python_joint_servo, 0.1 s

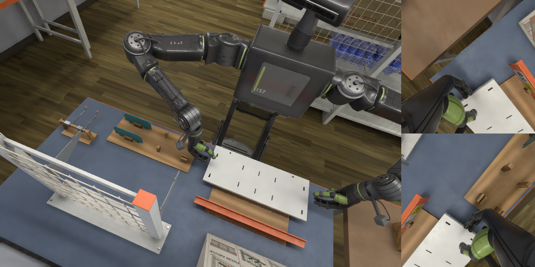R joints 94 64 -115 130 87 -54 153, 337 -140 887, -1 84 -55, 0 -55 -84, 32, tips 15 23 124, 24 70 125, 7 70 125, -10 40 66, -21 39 60. L joints 63 89 -81 120 99 -65 116, 329 299 890, 1 -84 -55, 0 -55 84, 32, tips 15 -23 124, 24 -70 125, 6 -70 125, -10 -40 66, -22 -39 59. Torso joints 415. Base. Camera 740 -114 1632, -55 -11 -83, -35 93 11
right.servo_j([1.643, 1.111, -2.014, 2.261, 1.512, -0.947, 2.669])
right.gripper.move(0.032)
right.move_thumb(0.015, 0.023, 0.124)
right.move_index(0.024, 0.070, 0.125)
right.move_middle(0.007, 0.070, 0.125)
right.move_ring(-0.010, 0.040, 0.066)
right.move_little(-0.021, 0.039, 0.060)
left.servo_j([1.096, 1.560, -1.408, 2.096, 1.725, -1.130, 2.019])
left.gripper.move(0.032)
left.move_thumb(0.015, -0.023, 0.124)
left.move_index(0.024, -0.070, 0.125)
left.move_middle(0.006, -0.070, 0.125)
left.move_ring(-0.010, -0.040, 0.066)
left.move_little(-0.022, -0.039, 0.059)
torso.move(0.415)
base.move(0.000, 0.000, 0.000)

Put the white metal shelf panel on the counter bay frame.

right.servo_j([1.631, 1.106, -2.018, 2.259, 1.496, -0.937, 2.676])
right.move_thumb(0.016, 0.023, 0.124)
right.move_little(-0.022, 0.039, 0.059)
left.servo_j([1.088, 1.552, -1.413, 2.094, 1.719, -1.122, 2.024])
left.move_middle(0.006, -0.071, 0.125)
left.move_ring(-0.010, -0.040, 0.065)
left.move_little(-0.021, -0.039, 0.060)
